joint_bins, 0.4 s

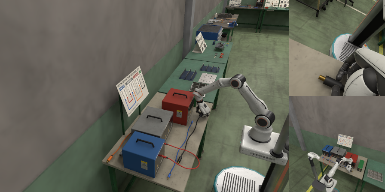R joints 18 42 90 -33 76 156, 588 -238 10, 33 -17 -93, -94 7 -34, 7, tips 25 48 154, 25 87 156, 9 64 89, -14 60 80, -31 60 72. Torso joints 559. Base. Camera 304 1560 1318, 39 -76 -52, -90 -44 -3

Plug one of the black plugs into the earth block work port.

145 142 104 114 152 109 0 128 128 128 128 128 128 128 128 128 128 128 128 128 128 128 128 128 128 128
